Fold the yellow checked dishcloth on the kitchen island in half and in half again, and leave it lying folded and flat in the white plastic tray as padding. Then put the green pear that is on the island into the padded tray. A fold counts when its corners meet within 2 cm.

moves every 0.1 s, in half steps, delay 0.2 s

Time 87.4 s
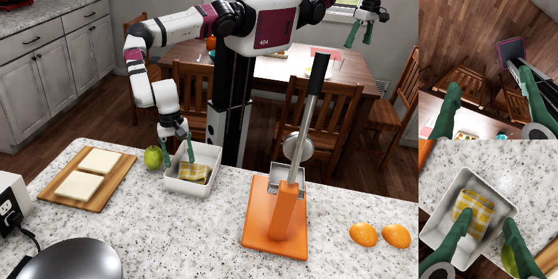C536 R486654432520596482403517485055e450581492 L647594547500600500415500447100e653525605

R514500490501496498487
R528504481501492494500
R531516476501492494500
R530530478502492493500
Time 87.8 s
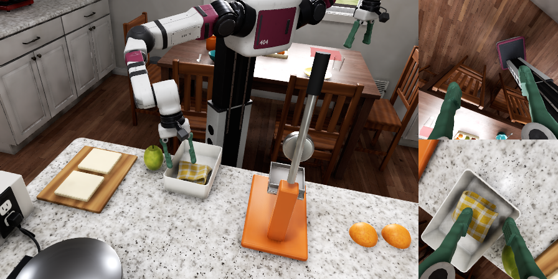C536 R489654430523596483404519482053e452585490 L647594547500600500415500447100e653525605

R523542486501494496500
R513546495
R506540501
R506532501
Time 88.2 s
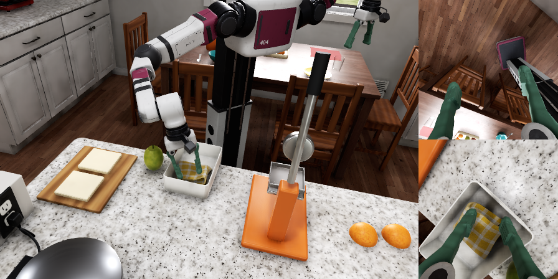C536 R495663427526595485405523478042e457598489 L647594547500600500415500447100e653525605

R506524499
R504520499
R502514500
R502510500
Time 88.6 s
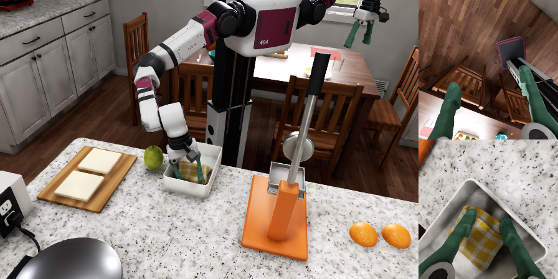C536 R496669427526595485405523478042e459604489 L647594547500600500415500447100e653525605

hold
hold
hold
hold
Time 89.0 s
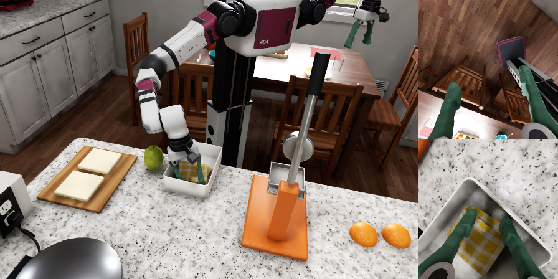C536 R496670427526595484405522478042e460604489 L647594547500600500415500447100e653525605

R500504498500500500513
hold
hold
hold
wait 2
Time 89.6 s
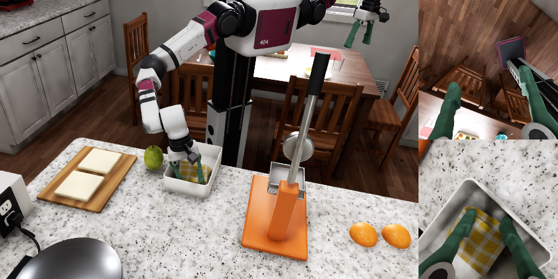C536 R496670427526595484405522478048e460604489 L647594547500600500415500447100e653525605

hold
hold
R494506499500500502509
R494506501499500504500
R495506503499502504500
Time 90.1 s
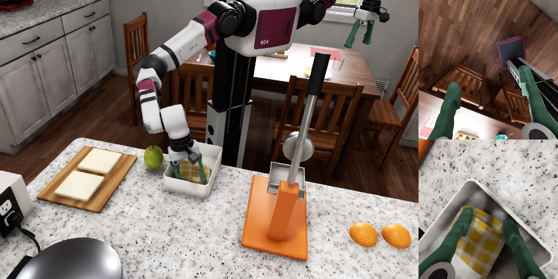C536 R496669427526595484405522478054e460604489 L647595547500600500415500447100e653525605

R495504503499502504500
R494504501501500504500
R496506501
hold
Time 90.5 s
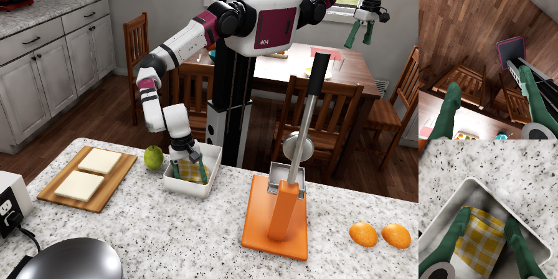C536 R496669427522596483404518478063e459604489 L647595547500600500415500447100e653525605

hold
R498496500
R498484500
R498468500
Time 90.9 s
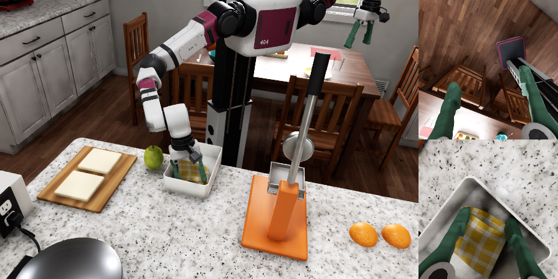C536 R496669427521596484404518478063e459603489 L647595547500600500415500447100e653525605

R497454503
R488448509
R477446516
R464458523
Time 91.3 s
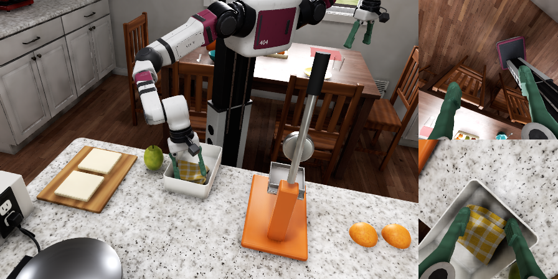C536 R494660428522596484404518478063e455595489 L647594547500600500415500447100e653525605

R456474523500500500500
R470488513
hold
R500500500
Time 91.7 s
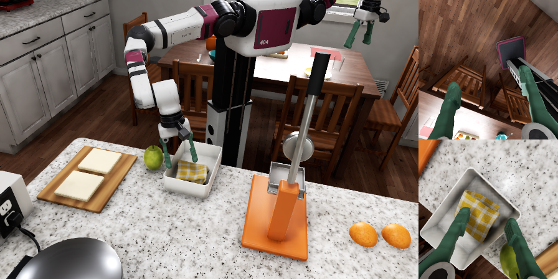C536 R486653432521596484404518478063e450581492 L647594547500600500415500447100e653525605

hold
hold
R486500503506512507467
R473502506511524514500
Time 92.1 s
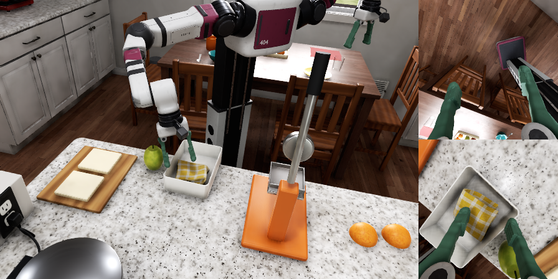C536 R487654432521596484404518478063e450581492 L647594547500600500415500447100e654525605

R469502507512528518500
R469502509514528517500
R471502509514526517500
R473506508514524517500
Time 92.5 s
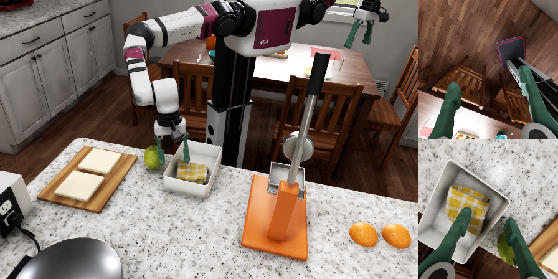C536 R480654434508599490400508498051e451580490 L647594547500600500415500447100e653525605

R482524504509516510500
R494546501
R500558500
R500560500
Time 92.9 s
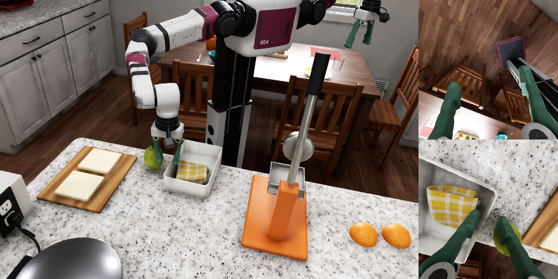C536 R477659435500600496401500511030e453588489 L647594547500600500415500447100e653525605

R498550500
R500538500
R500526500
R500514500
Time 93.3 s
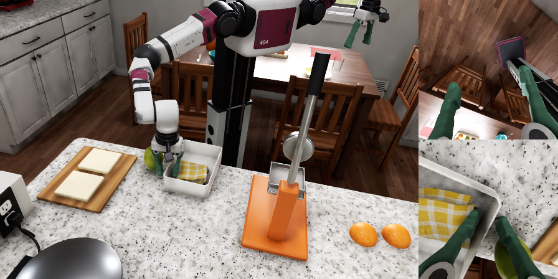C536 R476671435500600497401500511030e456598490 L647594547500600500415500447100e653525605

R500506498
R499504494
R497504486500502500500
R495504481500504502500
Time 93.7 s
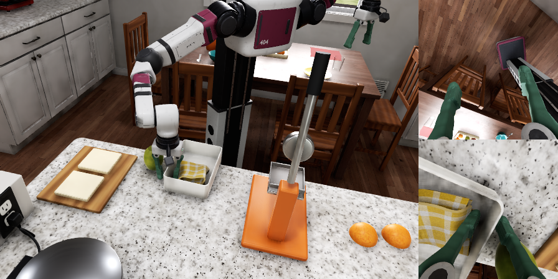C536 R476672435500600496401500510030e457600490 L647594547500600500415500447100e653525605

R495504479500506502500
R497504480
R498502482500502500500
R500504484
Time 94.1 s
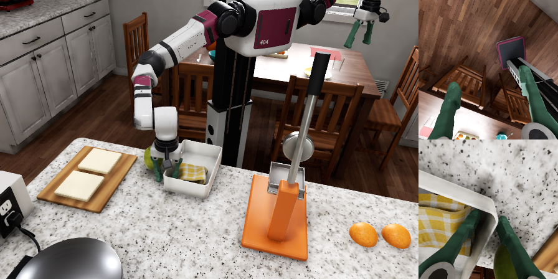C536 R476672431499600497401500513030e459601487 L647595547500600500415500447100e653525605

R503504485
R501502487
R502504489
R500504490
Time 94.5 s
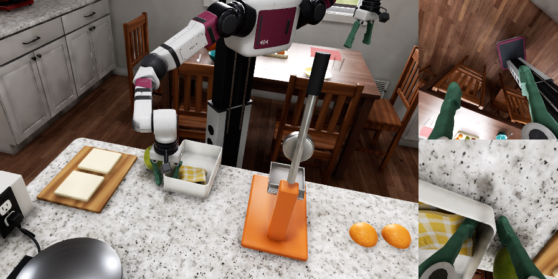C536 R476672428500600497401500514030e461602485 L647594547500600500415500447100e653525605

hold
R500504498498502500500
R498504507498506500500
R495502512500512502500
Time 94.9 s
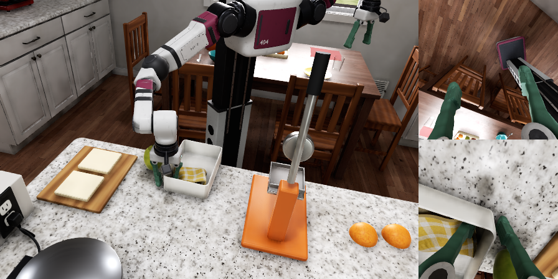C536 R476672427500600496401500514030e462602484 L647594547500600500415500447100e653525605

R493502514500514502500
R493502514500512500500
R494496510500508500500
R497486505
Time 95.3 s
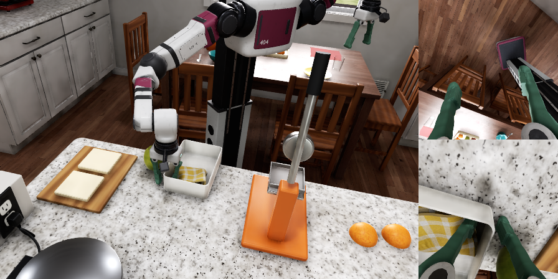C536 R476672429499600496403500523030e460601486 L647595547500600500415500447100e653525605

R498466500
R499448502
R502438508
R504438516
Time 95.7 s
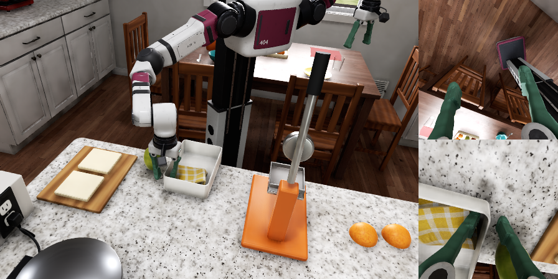C536 R475665430499600496403500524030e457596487 L647594547500600500415500447100e653525605

R502444526488502503500
R504454536481504505500
R507474529488502503500
R505492511
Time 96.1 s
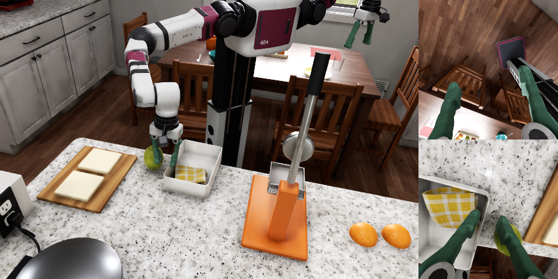C536 R475653435496599488403499526030e451576490 L647594547500600500415500447100e653525605

R502500500500500498500
hold
hold
R529504485502500500500
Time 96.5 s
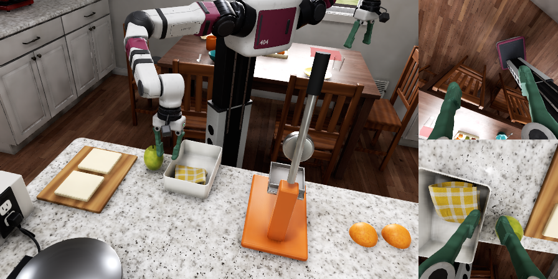C536 R476652437496599486403500526030e451572490 L647594547500600500415500447100e654525605

R563508471504500499500
R570518465504500499500
R560530467504500499500
R537546481
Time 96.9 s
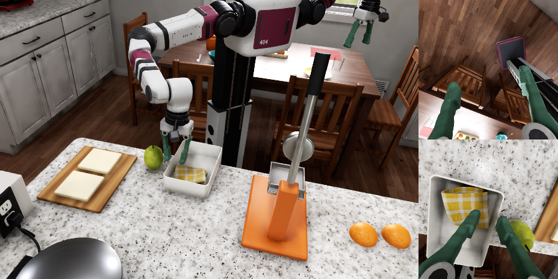C536 R486654432497599489403500526030e455588486 L647594547500600500415500447100e654525605

R513558495
R500554502
R497540503
R496528501
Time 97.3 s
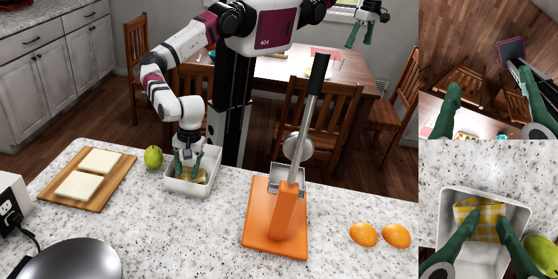C536 R491666429497599490403500526030e461602485 L647595547500600500415500447100e653525605

R500518500
R502510500500502502500
R501506504500506502500
R502504508500510500500
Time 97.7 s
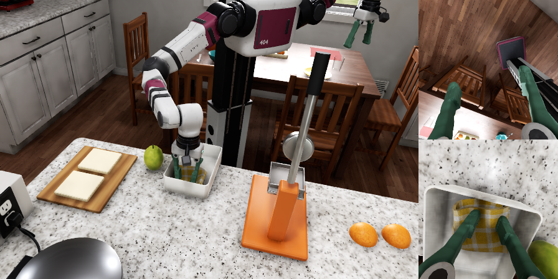C536 R491669429497599490404499526030e463605485 L647594547500600500415500447100e653525605

R505504511500512500500
R505504513500514500500
R506504515502516500500
R506504515502516500500
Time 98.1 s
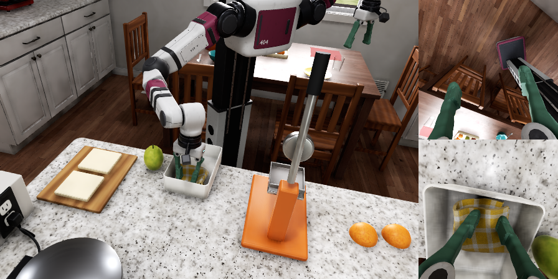C536 R492669431496599489406500535030e462605486 L647594547500600500415500447100e653525605

R505504513502514500500
R502498508
R499490502500504500500
R490476494497510503500
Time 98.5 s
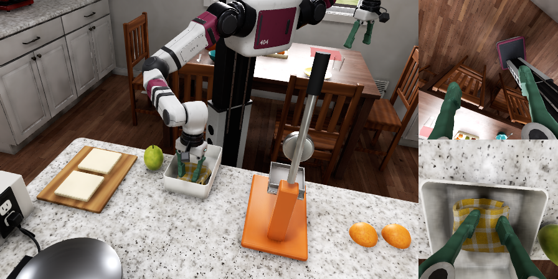C536 R493669433495599490410500543030e462605487 L647594547500600500415500447100e653525605

R483466488495516503500
R480472484493520504500
R477486483493524506500
R477492483493524506500
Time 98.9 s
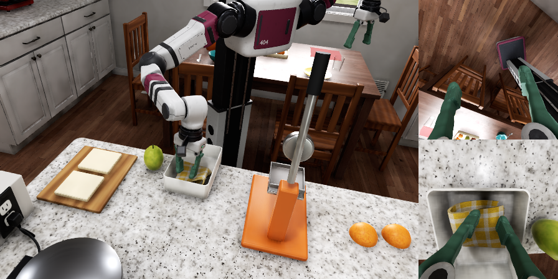C536 R490663431492599487415500553030e460600486 L647594547500600500415500447100e653525605

R480492486493522504500
R487494491495514503500
hold
hold
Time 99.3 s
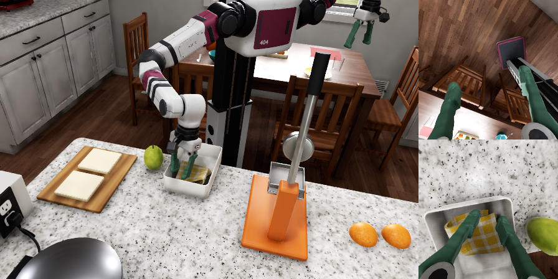C536 R486662428486598485424500565030e459598485 L647594547500600500415500447100e653525605

hold
R499514496495490497508
R496528491493484496500
R496532493493486496500
R500528498495492497500
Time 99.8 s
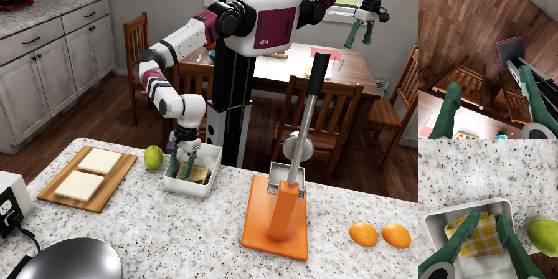C536 R485664427488598482421502562030e459599486 L647594547500600500415500447100e653525605

R498522500
R500518500
R502512501
R502508501
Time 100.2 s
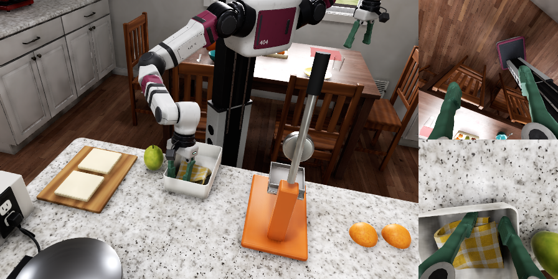C536 R485670427491597479418505557038e460603488 L647594547500600500415500447100e653525605

R500508502
R500508502
hold
hold
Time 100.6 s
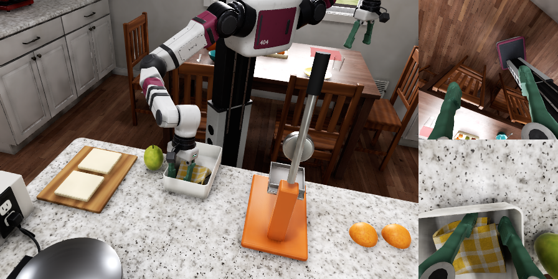C536 R485671427491597478418505558038e460604488 L647594547500600500415500447100e653525605

R500506500
hold
R500506500500500500496
R502506500500498498500
R504506499499498496500
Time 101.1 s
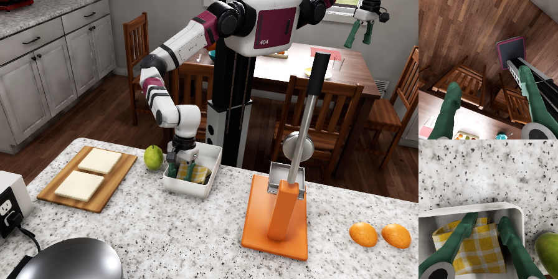C536 R485671427491597478418505558038e460604488 L647594547500600500415500447100e653525605

R502506500499500496500
hold
hold
hold
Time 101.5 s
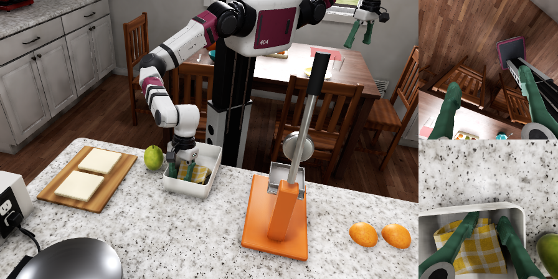C536 R486671427493597477418508557034e459603489 L647594547500600500415500447100e653525605

hold
R500506500500500500490
R500506500500500500490
R500506500500500500490
hold
R500506498502500500490
hold
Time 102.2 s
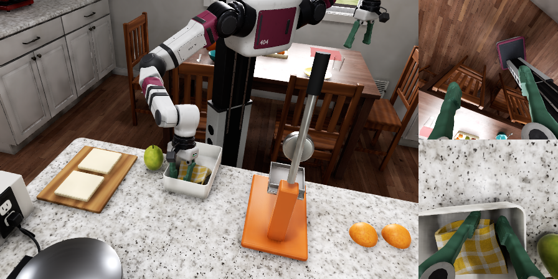C536 R486672427493597476418508557025e459604489 L647594547500600500415500447100e653525605

hold
R498504500500500502497
hold
hold
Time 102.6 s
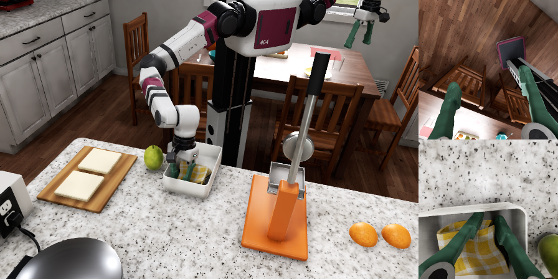C536 R486672427493597477418508557017e460604489 L647594547500600500415500447100e653525605

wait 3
R494504501
R493504504
R491504504
R490504502
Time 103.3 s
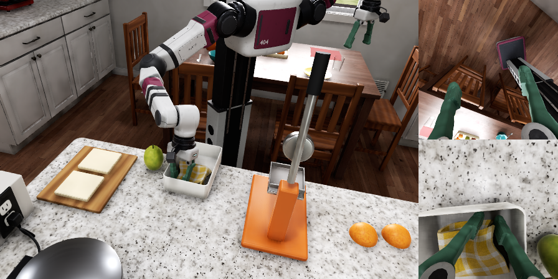C536 R486672427493597477418508557017e459603489 L647595547500600500415500447100e653525605

R492500502
R494494501
R498486499
R499478496
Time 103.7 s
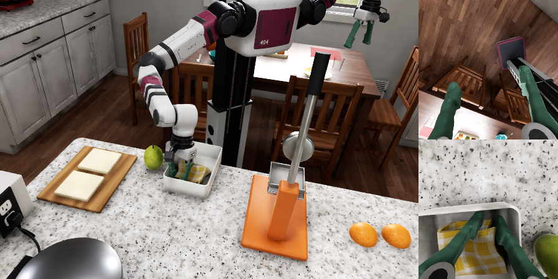C536 R484671428493597477418508557016e458602489 L647594547500600500415500447100e653525605

R500468498
R500458502500498500500
R501456506504488501500
R496460511509476502500
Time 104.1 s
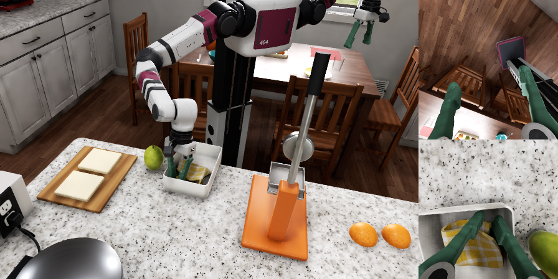C536 R484664427493597477418507556016e456596488 L647594547500600500415500447100e653525605

R490468519511470502503
R484476527511470504500
R479480532509470504500
R479484534509472502500
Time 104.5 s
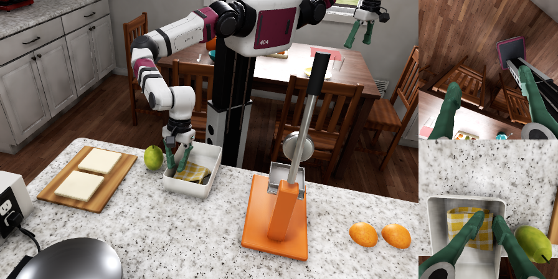C536 R482657431495598483408502539016e453587488 L647594547500600500415500447100e653525605

R487492522506484501500
hold
hold
hold
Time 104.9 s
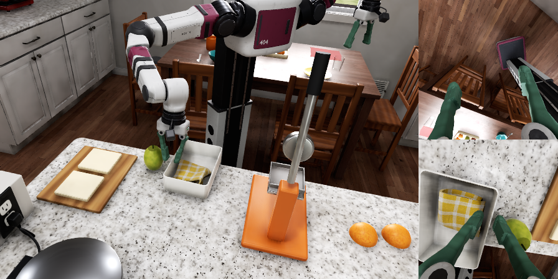C536 R479655436496599486404500527019e451579490 L647594547500600500415500447100e653525605

hold
hold
hold
R508500500500514500517
R518502500500528500500
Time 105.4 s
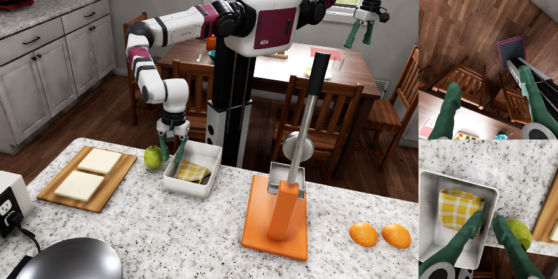C536 R479655436496599486404500527019e451579490 L647594547500600500415500447100e653525605

R522504499500534500500
R522504499500534500500
R520504499500534500500
R520504499500534500500
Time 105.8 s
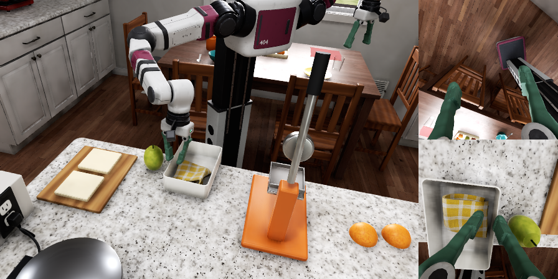C536 R483655436494599487411500546023e453585488 L647594547500600500415500447100e653525605

R520504499500534500500
R520504499500534500500
R520510499500534500500
R518518500500532500500
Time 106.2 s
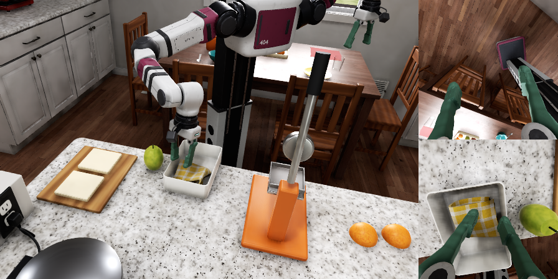C536 R488656435491599489426500567036e456592486 L647594547500600500415500447100e653525605

R512534499500522500500
R506548501500510500500
R502544501
R500534500
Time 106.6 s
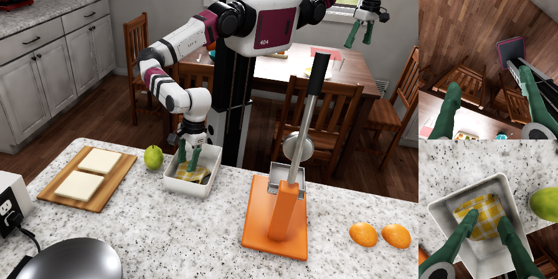C536 R491662435489599492441500580036e460601486 L647594547500600500415500447100e653525605

R498524500
R500516500
R502510500
R502506500
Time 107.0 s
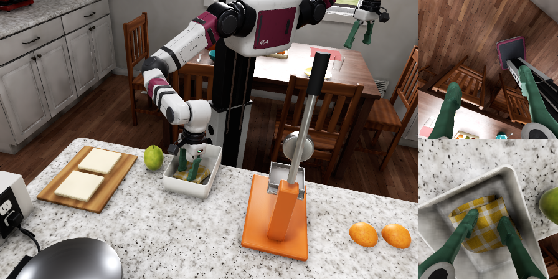C536 R491669435489599492441500581036e462605487 L647594547500600500415500447100e653525605

R506504501500498500500
R510504500500496500500
R514504499502494500500
R515504501
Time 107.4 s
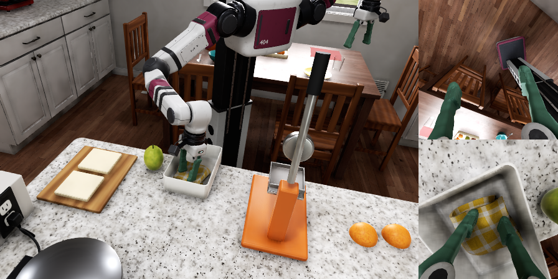C536 R492669435488599491440500580036e463606487 L647594547500600500415500447100e653525605

R513504501500496500500
R510504500500496500500
R506498501
R502490500
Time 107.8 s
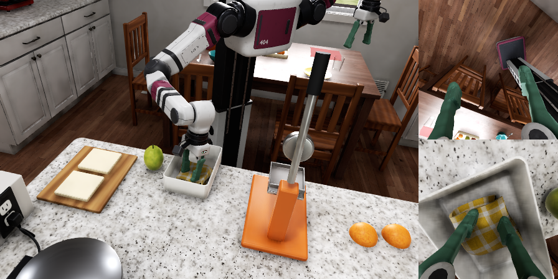C536 R494669435489599491438500578036e464607486 L647594547500600500415500447100e654525605

R497478497498500500500
R490468494497502503500
R479472491495504503500
R468482487493504504500
